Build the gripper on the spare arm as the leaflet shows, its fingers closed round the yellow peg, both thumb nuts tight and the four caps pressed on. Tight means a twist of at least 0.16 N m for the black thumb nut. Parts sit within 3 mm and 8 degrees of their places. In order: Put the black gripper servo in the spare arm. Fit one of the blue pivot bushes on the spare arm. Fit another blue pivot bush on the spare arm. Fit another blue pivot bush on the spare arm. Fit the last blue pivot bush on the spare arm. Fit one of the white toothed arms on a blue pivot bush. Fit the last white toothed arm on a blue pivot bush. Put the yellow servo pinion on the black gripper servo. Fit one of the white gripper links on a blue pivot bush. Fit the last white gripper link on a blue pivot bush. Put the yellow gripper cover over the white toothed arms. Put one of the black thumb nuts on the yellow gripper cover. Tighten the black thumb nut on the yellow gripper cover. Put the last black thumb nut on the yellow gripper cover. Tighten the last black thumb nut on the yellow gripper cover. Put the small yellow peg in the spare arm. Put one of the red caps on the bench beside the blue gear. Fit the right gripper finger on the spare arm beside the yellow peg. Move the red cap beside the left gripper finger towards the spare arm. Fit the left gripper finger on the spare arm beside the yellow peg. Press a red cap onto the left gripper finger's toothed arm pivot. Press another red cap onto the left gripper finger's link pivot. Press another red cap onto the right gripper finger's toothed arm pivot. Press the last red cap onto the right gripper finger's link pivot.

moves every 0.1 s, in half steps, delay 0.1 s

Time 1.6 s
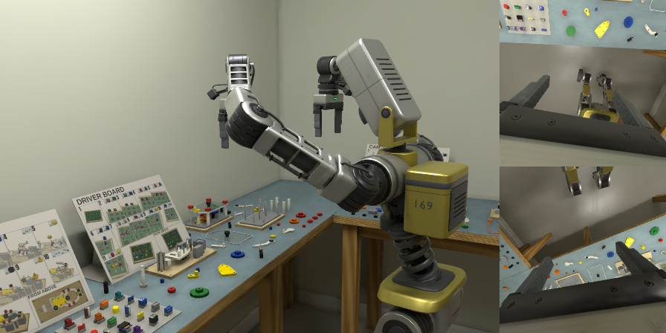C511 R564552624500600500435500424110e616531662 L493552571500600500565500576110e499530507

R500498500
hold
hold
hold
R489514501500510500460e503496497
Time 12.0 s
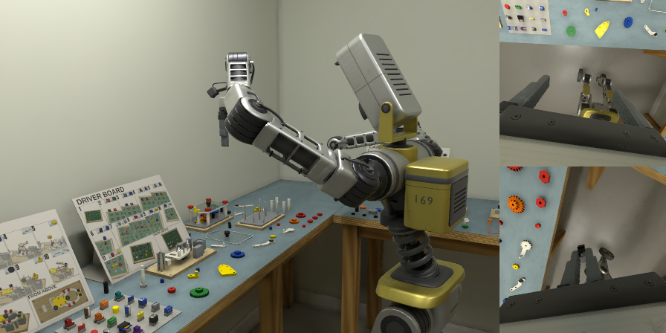C511 R585629711500600500600500506011e645559675 L493552570500600500564500577110e500530506

R496500499 B508500533
L498500499 B510500541
R498500499 B511501549
L499500498 B513501556
R498498499 B515501563
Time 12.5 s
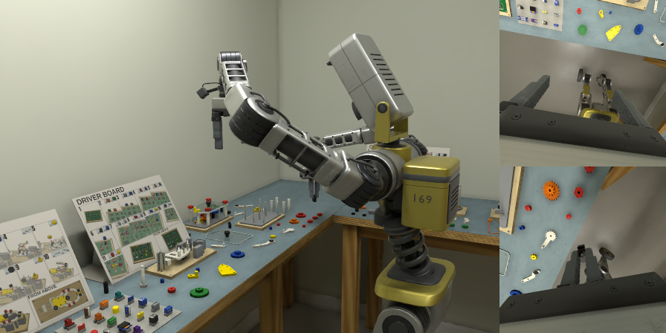C511 R552629707501600500597499523011e618559682 L486552553500600500550500587110e504530491

R498500499 B516501569
R498500499 L500500500 B517501573
B517501576
B518501578
B518501578
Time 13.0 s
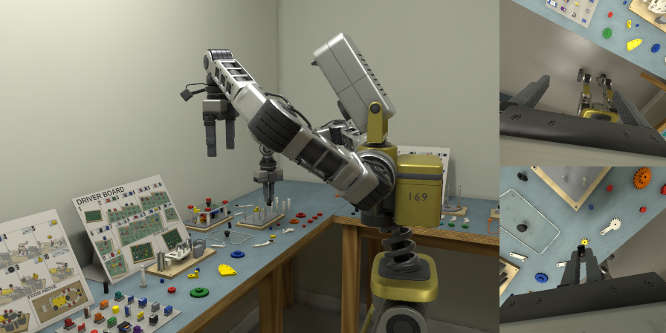C511 R507629693501600500588499547011e572559685 L482552527500600500526500597110e517530469

R498500499499500502500 B518502578
B518502577
B518501574
R502500501 B516501569
B515501564
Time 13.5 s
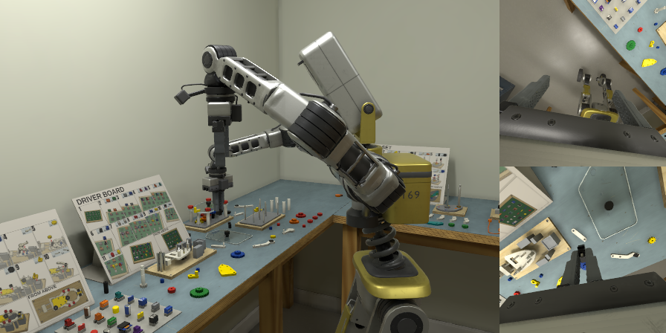C511 R461629662500600500570500571011e527559674 L486552496500600500497500600110e536530452

B514501559
B512500552
B510500544
R501500502 B508500536
L499500502 B506500527
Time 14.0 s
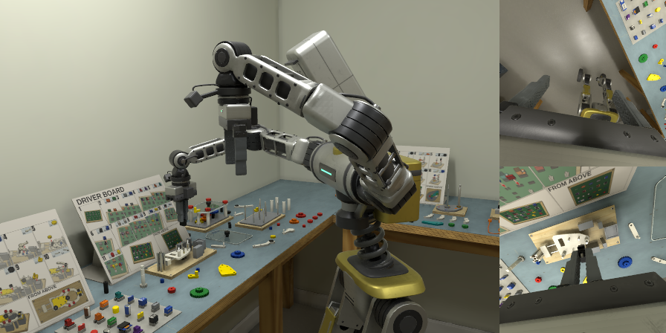C511 R435629633500600500554500584011e499559661 L495552475500600500475500597110e551530444

R501500502 B504500517
B502500508
hold
hold
hold
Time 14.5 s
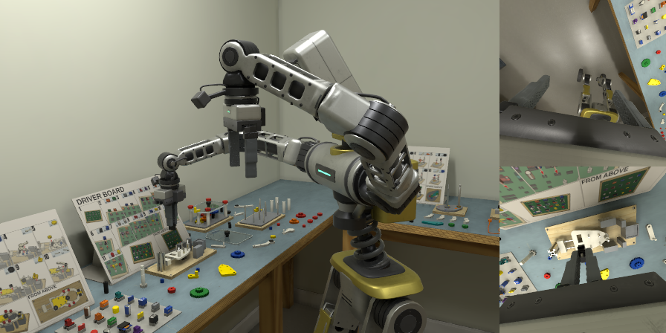C511 R431629628500600500551500586011e495559658 L496552473500600500472500596110e553530443

hold
R498512493
R497528487502498501500
R496550486504496501500
R495566488504496501500
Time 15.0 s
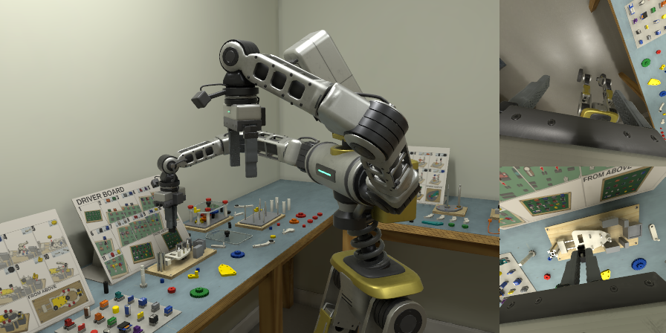C511 R431633626500600501550499587011e493561656 L496552473500600500472500596110e553530443

R498566493
R501556498
R502540501499500502500
R502526501
hold
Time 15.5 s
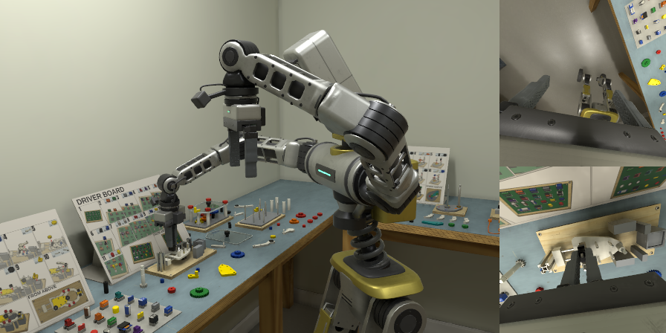C511 R431649625499600502549499587011e491566654 L496552473500600500472500596110e553530443

R500502500
hold
R500500500
hold
R500502500
R502504501499502498500
R502506501
R502508499
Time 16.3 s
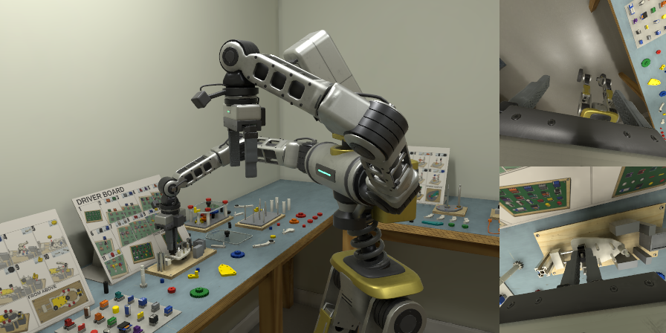C511 R431650625500600501549499587011e491567654 L496552473500600500472500596110e553530443

R500510500
R499510502
R499510502
R499512502
R501514502
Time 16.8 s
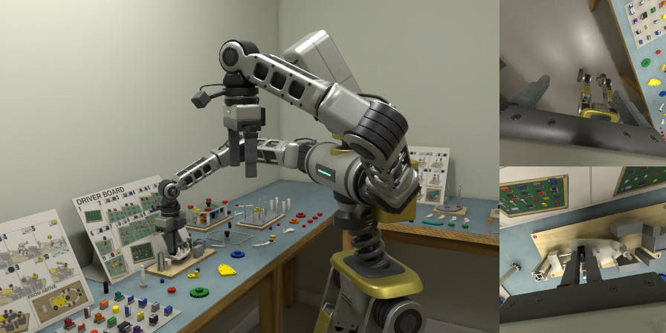C511 R431652625500600501549499587011e490568653 L496552473500600500472500596110e553530443

R502512501
hold
hold
hold
R499500502500500500514
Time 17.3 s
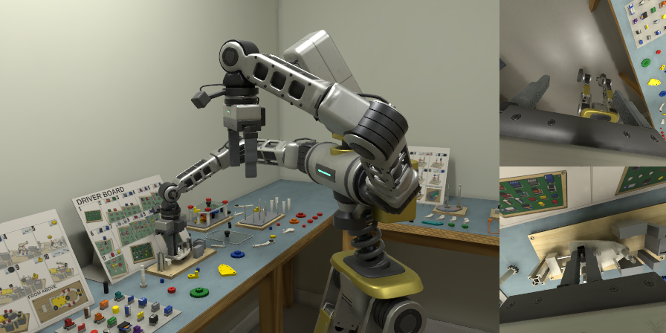C511 R431654625500600501549499587011e490568653 L496552473500600500472500596110e553530443

R499500502500500500506
hold
hold
hold
hold
R499482498
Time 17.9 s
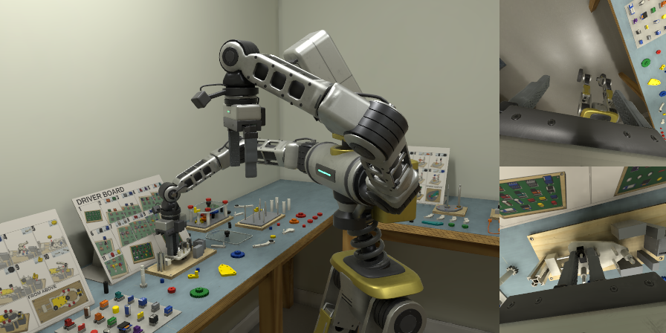C511 R431654625500600501550499587017e490568653 L496552473500600500472500596110e553530443

R497460497
R498440493500498500500
R497430481500494500511e504468501
R496440455500490500500
R494460426499484498500
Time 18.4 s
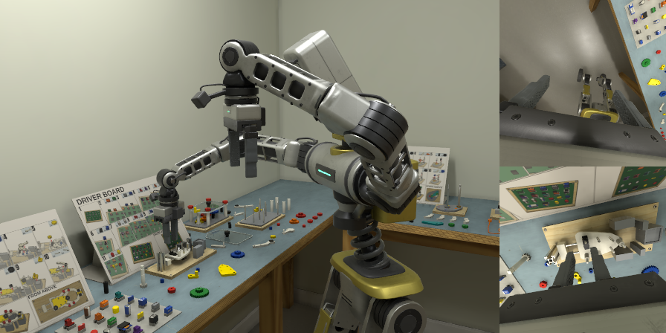C511 R430639620499600501546499589028e490562653 L496552473500600500472500596110e553530443

R493484407499480498500
R492504402500478500500
R494528409500478500500
R496550420498478499500
R497564445498480499500
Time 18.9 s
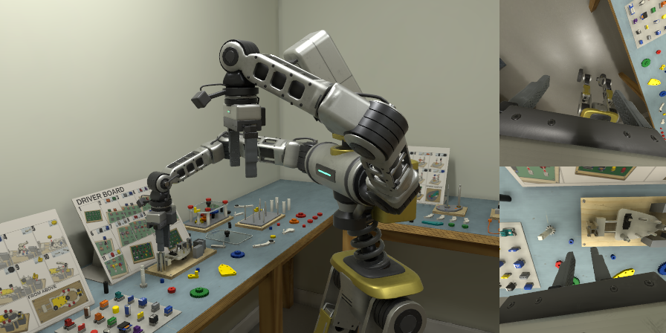C511 R429643595501600501526499596028e481564638 L496552473500600500472500596110e553530443

R498566468498486501500
R500552485499492502500
R499532496500494500500
R500516500
hold
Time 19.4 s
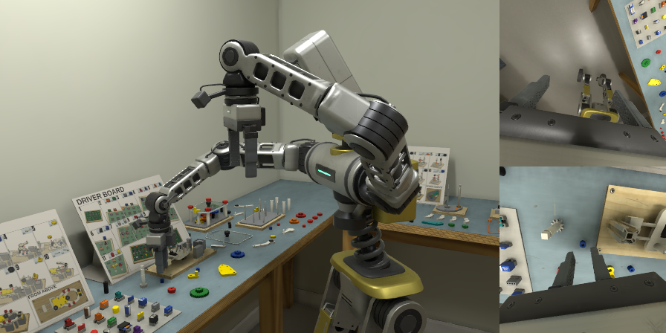C511 R429655591501600500518500598028e479570633 L496552473500600500472500596110e553530443

hold
hold
R499498502499490502500
R498498501500478500500e500494500
R498498501500462500500
R498500501500446500500
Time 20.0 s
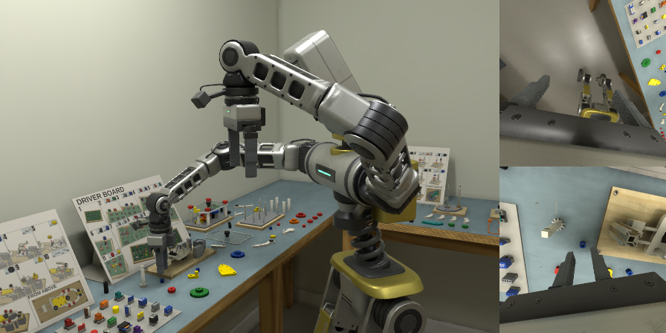C511 R428655591500600500506500600028e479570633 L496552473500600500472500596110e553530443

R499500502500436500500
R499500502500434500500
R501498502500436500500
R499498504500438500500
R499500502500446500500
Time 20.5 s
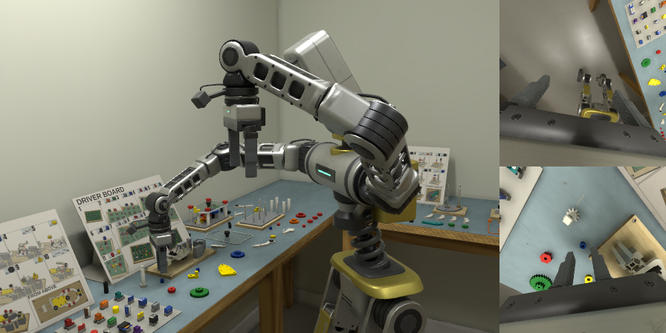C511 R428654592500600500443500582028e479571634 L496552473500600500472500596110e553530443

R499500502500458500500
R499500502500470500500
R499502502500482500500
R500502500500492500500
R500500500
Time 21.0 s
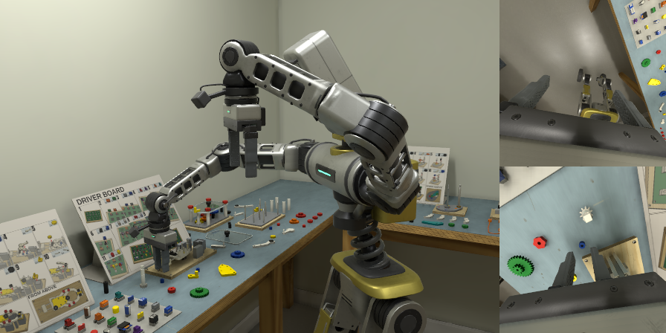C511 R428655592500600500424500565028e479572634 L496552473500600500472500596110e553530443

hold
hold
R500512500
R499524502
R499534502500498500500
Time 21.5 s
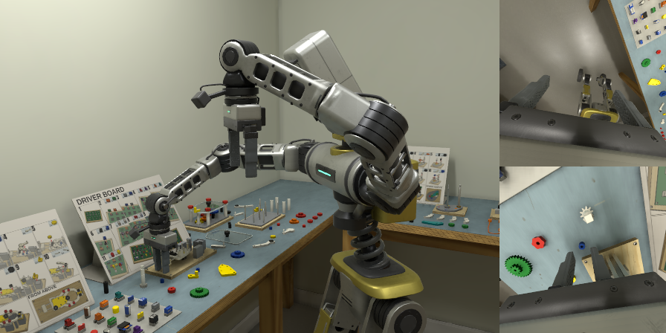C511 R428657592500600500424500565028e479573634 L496552473500600500472500596110e553530443

R500534500e498512491
R502528501e496510491
R500518500e498506493
R500510500
hold
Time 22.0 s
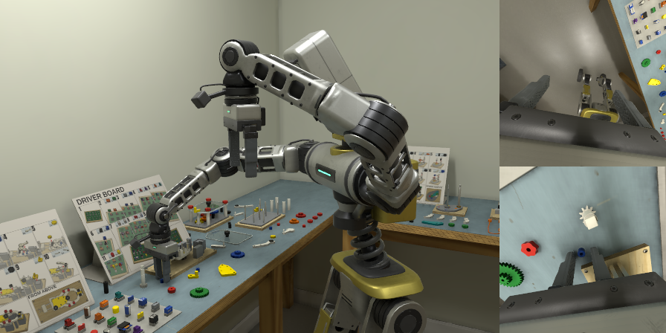C511 R428664592500600500424500565028e479575632 L496552473500600500472500596110e553530443

hold
R500500500500500500472
hold
hold
hold
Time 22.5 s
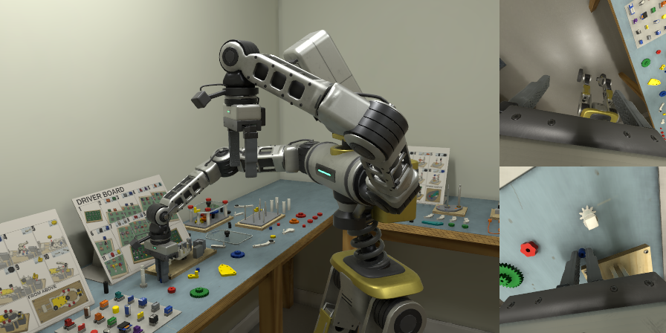C511 R428664592500600500424500565012e479576632 L496552473500600500472500596110e553530443

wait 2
R499480502
R499460502500504500500
R501440504500522500500
R502430509500542500500
R503432513500558500500
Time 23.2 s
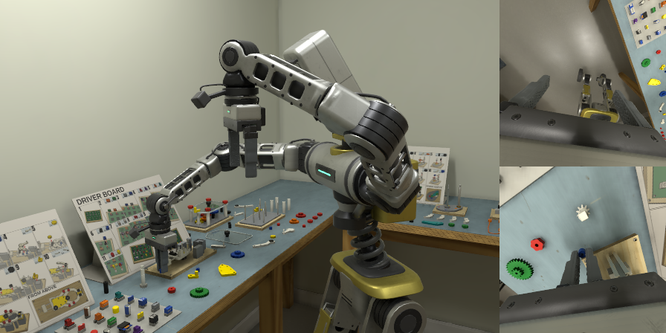C511 R428651593500600500436500577012e480569636 L496552473500600500472500596110e553530443

R504442516500568500500
R504450522500570500500
R507456527501570498500
R508468529501570498500
R507478533500570500500e514482523
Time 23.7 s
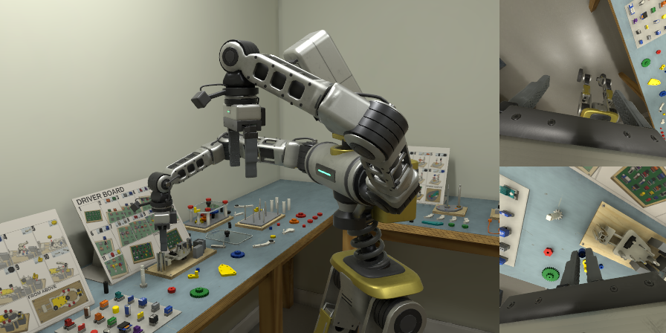C511 R430638600500600500497500600012e484562643 L496552473500600500472500596110e553530443

R508486540500570500500
R509490542500570500500
R510494544500570500500
R508496544500570500500
R509500542500570500500
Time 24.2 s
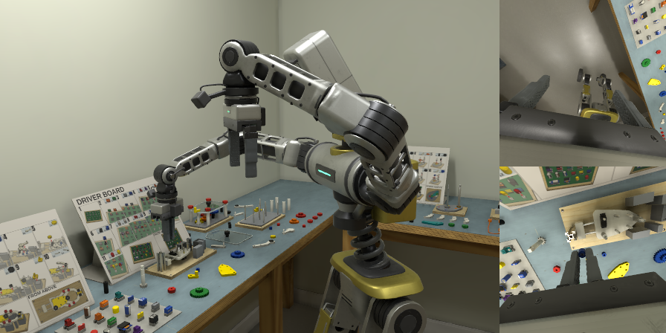C511 R432635611500600500560500580012e489560651 L496552473500600500472500596110e553530443

R507502543501572498500
R506502545501572498500e517494519
R506502545500570500500
R506504545500570500500
R508506546500570500500e523518527
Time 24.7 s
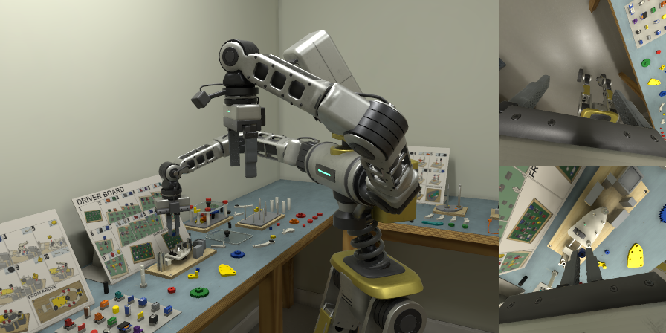C511 R434636625500600500599500517012e494560657 L496552473500600500472500596110e553530443

R509510548502568501500
R511516549502566501500
R510524538500558500500
R509532526500546500500
R505530512500532500500
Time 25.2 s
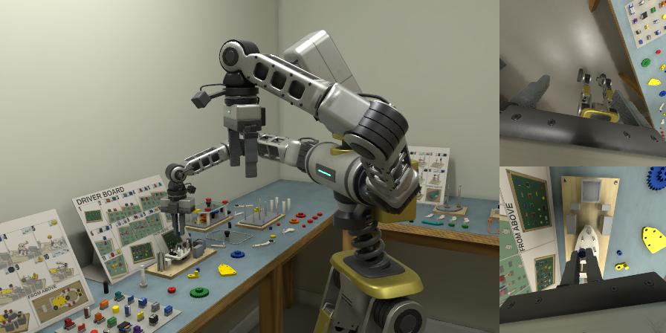C511 R437642635500600500594500466012e499565663 L496552473500600500472500596110e553530443

R503520505500520500500
R502510501500510500500
hold
R500500500
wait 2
R500504500
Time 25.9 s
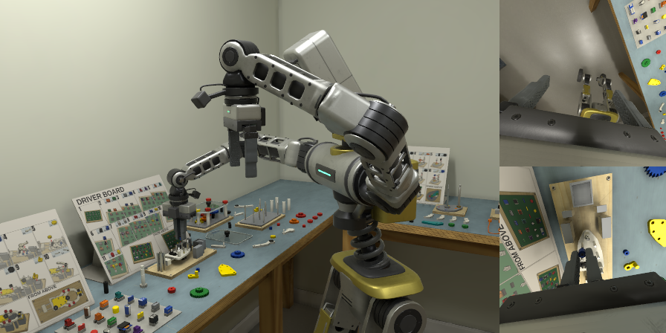C511 R437645635500600500591500457012e499565663 L496552473500600500472500596110e553530443

R500510500
R500512500
R500512500
R500510500
R500510500
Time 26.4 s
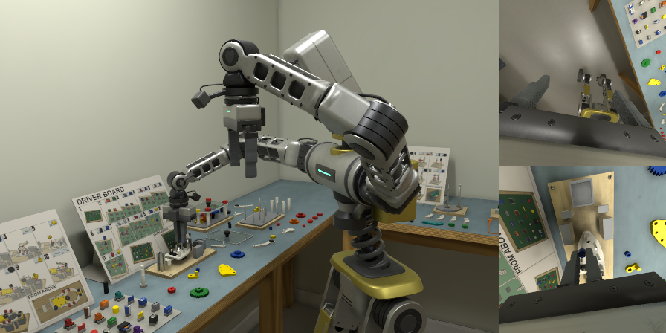C511 R437648636500600500591500457012e499566662 L496552473500600500472500596110e553530443

R502510501
R502510501
R500510500
R499512502
R500512500
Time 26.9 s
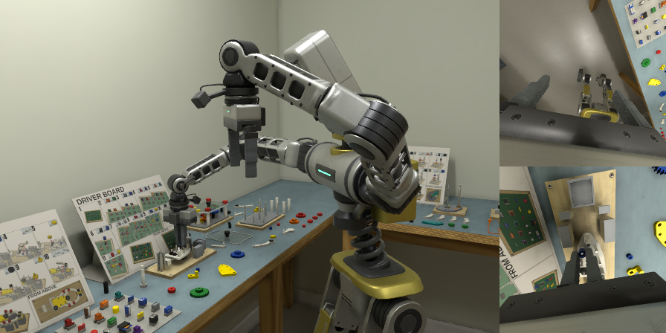C511 R437651636500600500591500458012e498567662 L496552473500600500472500596110e553530443

R500510500
R500510500
R500510500
R500510500
R500508500
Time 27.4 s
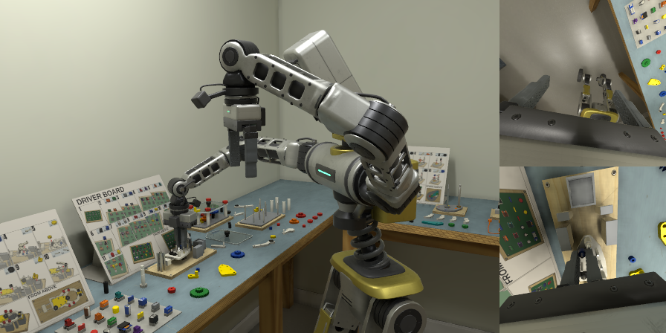C511 R437653636500600500591500458012e497568661 L496552473500600500472500596110e553530443

hold
hold
R500500500500500500515
R500500500500500500505
hold
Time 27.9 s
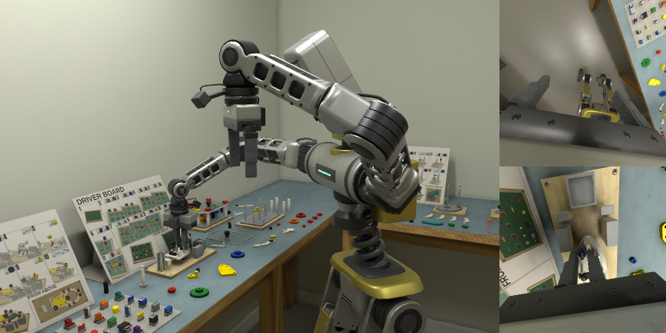C511 R437654636500600500591500458017e497568661 L496552473500600500472500596110e553530443

R502500501
hold
hold
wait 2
R500480500
R502460499
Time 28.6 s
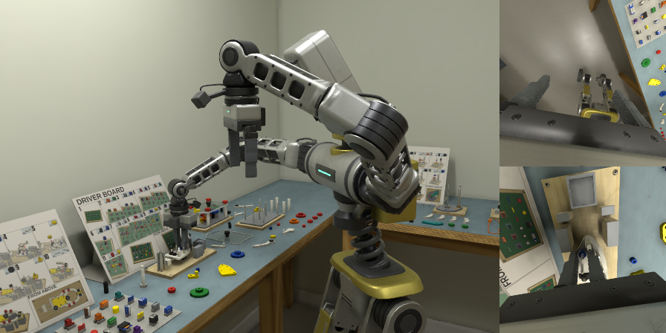C511 R437653636500600500591500458017e498568661 L496552473500600500472500596110e553530443

R507442491500498500500
R511434482500492500511e514476510
R526448460500482500500e514480510
R541470437500474500500e505488504
R543488427500470500500
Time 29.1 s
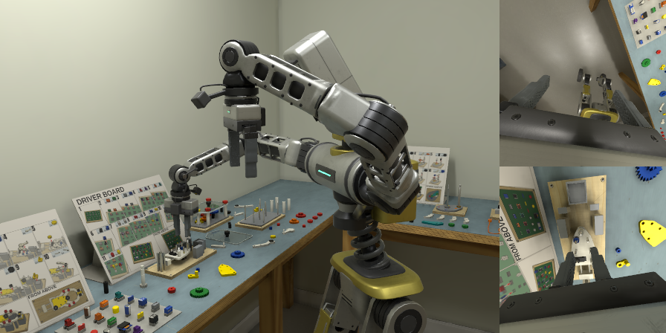C511 R443638627500600500595501469028e501563664 L496552473500600500472500596110e553530443

R544500425500468500500
R540522432498466499500
R535546443499466498500
R525562463501472498500
R514566481500478500500
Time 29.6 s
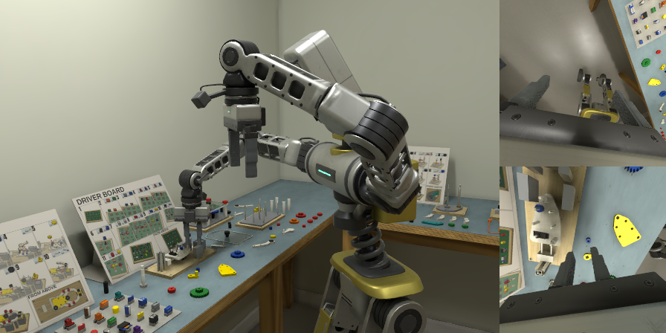C511 R452645611500600500600500497028e497564661 L496552473500600500472500596110e553530443

R506550493498484501500
R502530501498490499500
R501514502e498514499
R500504500
hold
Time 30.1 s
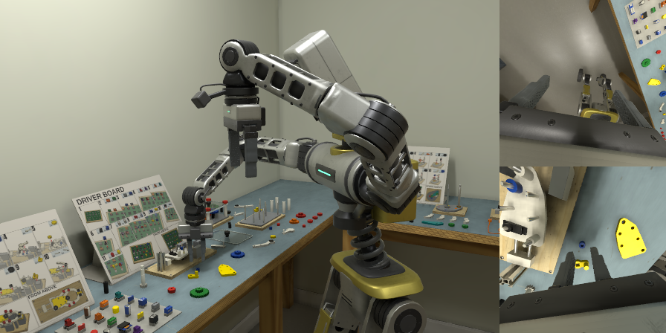C511 R454655610501600500600499508028e496568660 L496552473500600500472500596110e553530443

hold
R500512500
R500524500
R500532500501500502500
R500532500
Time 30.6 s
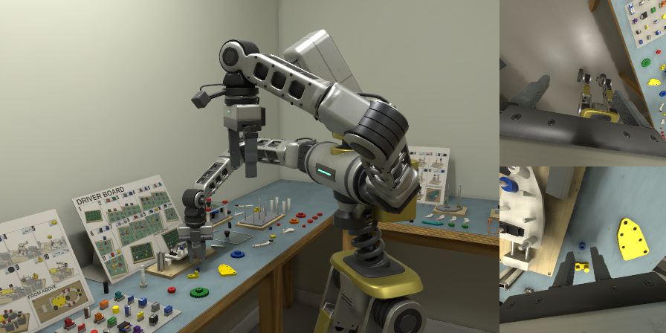C511 R454659610500600500600500508028e495570659 L496552473500600500472500596110e553530443

R500528500500500500500
R499518502
R500508500
R500502500
hold
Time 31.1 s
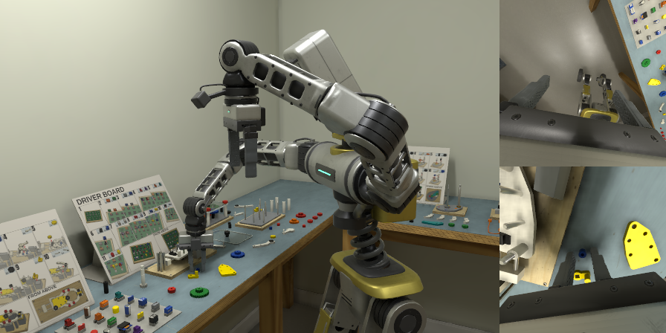C511 R454663610500600500600500508028e494571657 L496552473500600500472500596110e553530443

R500500500500500500472
hold
hold
hold
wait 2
R500482500
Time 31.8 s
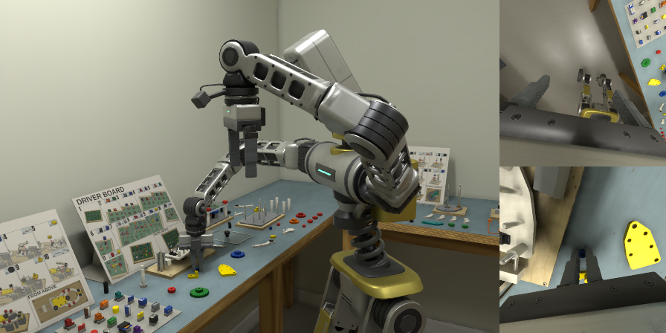C511 R454664610500600500600500508012e494571657 L496552473500600500472500596110e553530443

R500458500500498500500
R499428502500484500500
R500406508500466500500
R490404526500450500500
R479418546501438498500
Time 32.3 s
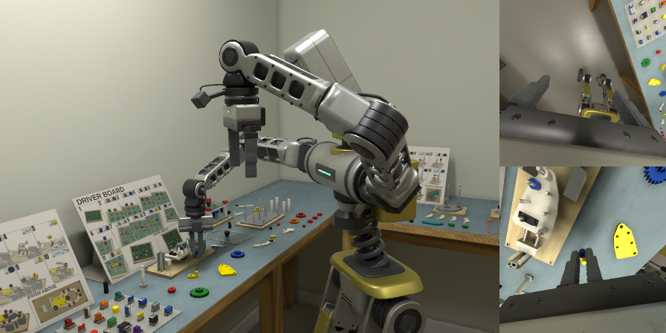C511 R453643613499600500595501531012e500566663 L496552473500600500472500596110e553530443

R468450568501432498500e526488520
R466484584500434500500e522496517
R471516575500446500500
R474538555502458501500
R486540529502472501500
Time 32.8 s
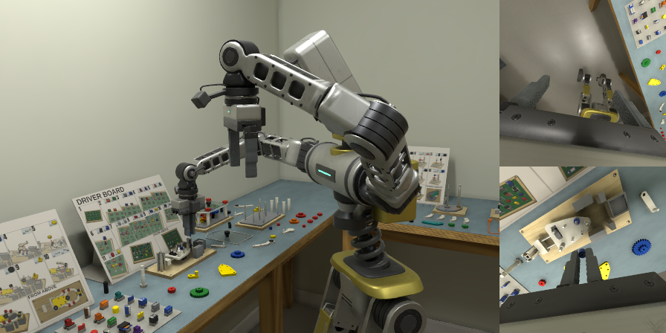C511 R445641631500600500565500576012e504566667 L496552473500600500472500596110e553530443

R495528509500484500500
R498514501
hold
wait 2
R500502500
R499508502
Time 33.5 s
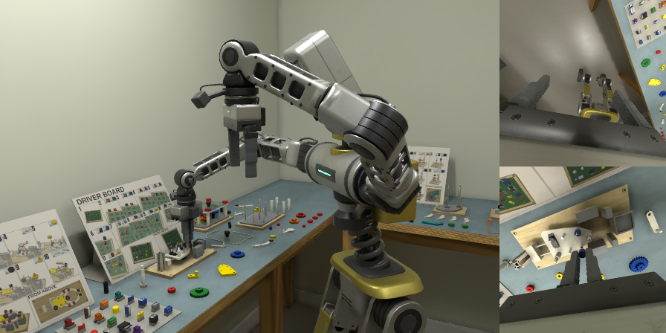C511 R444645633500600500560500580012e503567666 L496552473500600500472500596110e553530443

R498510501
R498510501
R498510501
R498512499
R498510499
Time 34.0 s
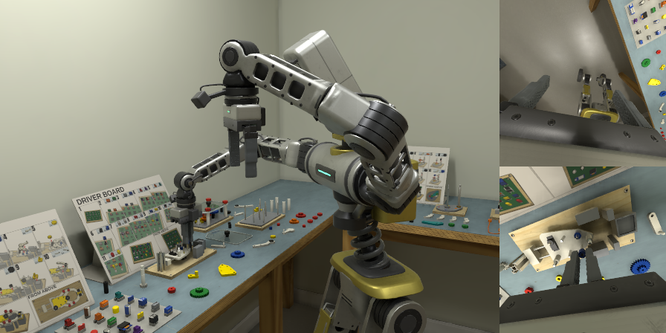C511 R443648633500600500559500580012e502567666 L496552473500600500472500596110e553530443

R499510502
R499510502
R498510501
R498512501
R498512501
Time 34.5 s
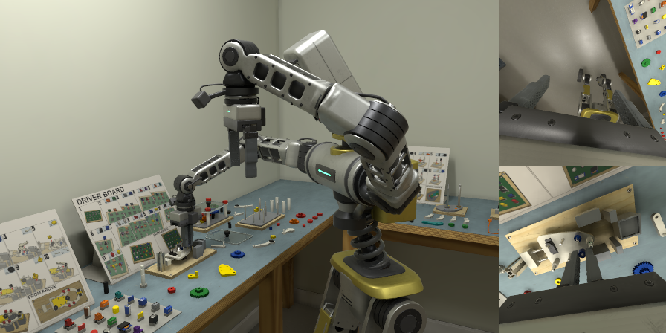C511 R443650633501600499560500580012e502568665 L496552473500600500472500596110e553530443

R498510501
R496510501
R498510501
R498508501
R498506501
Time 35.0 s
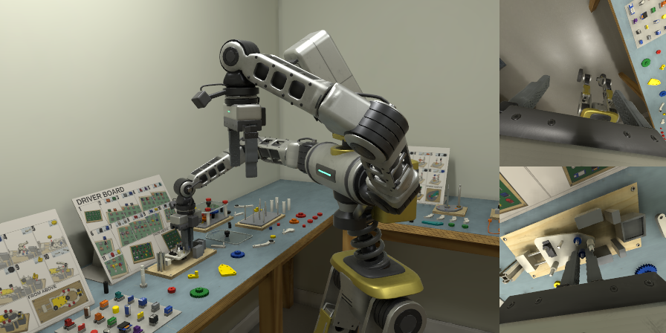C511 R443653633501600500560500580012e501569664 L496552473500600500472500596110e553530443

hold
hold
R498500501499500502515
R498500501499500502506
hold
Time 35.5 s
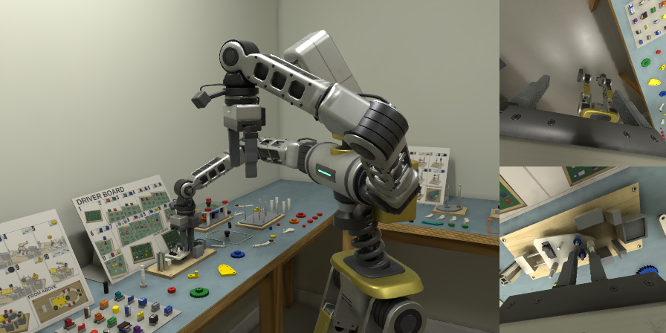C511 R443654633500600499560501580018e501569665 L496552473500600500472500596110e553530443

hold
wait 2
R500482500
R500462500500502500500
R502440507500514500500
R504428516501528498482
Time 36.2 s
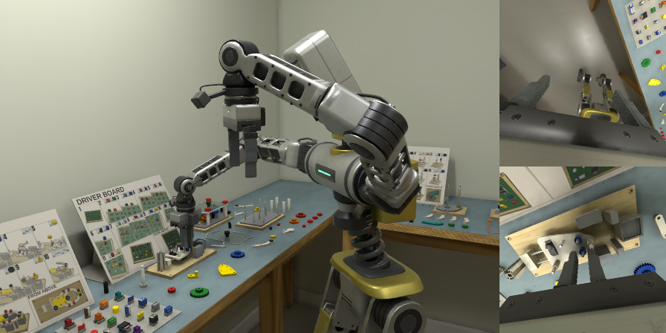C511 R443646634499600499563501578018e503567666 L496552473500600500472500596110e553530443

R505440533501546498500
R507464548501560498500
R510480555500566500500
R511488555502566501500
R513492556501566498500
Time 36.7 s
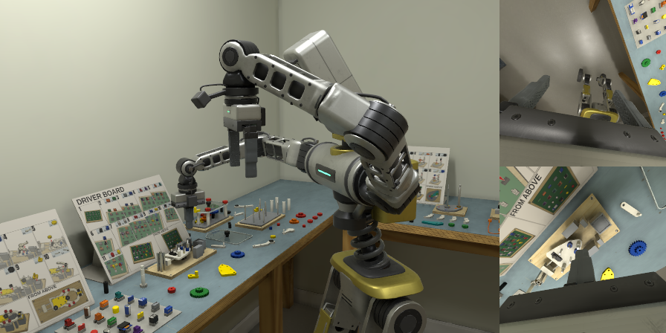C511 R445635646500600500594500533000e512567672 L496552473500600500472500596110e553530443

R513494556501562498500
R513496551500552500500
R511498543500542500500
R508498531500530500500
R506498523500518500500
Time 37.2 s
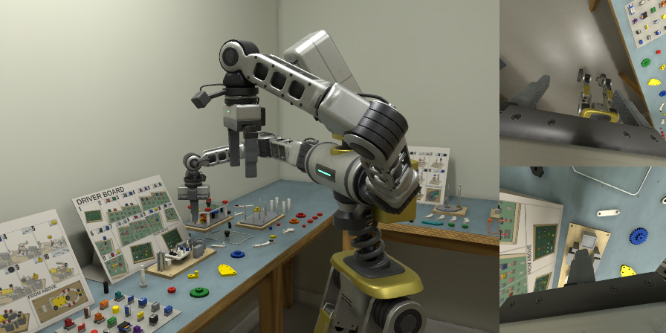C511 R448634658500600499599500489000e518569675 L496552473500600500472500596110e553530443

R503498513
hold
R500500500502500499500
hold
R501500498500500500500
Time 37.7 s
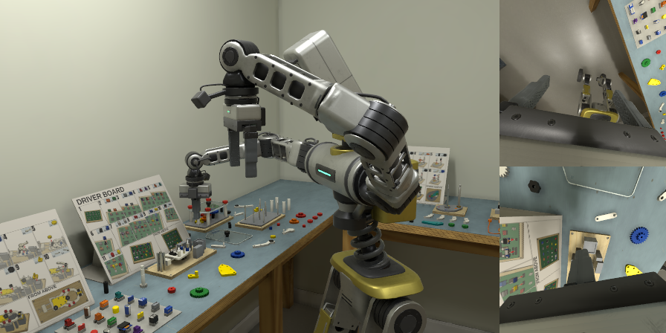C511 R449634660500600500599500484000e518569675 L496552473500600500472500596110e553530443

hold
R500500500 B503500507
B509500520
B516500535
R497502497 B522501548
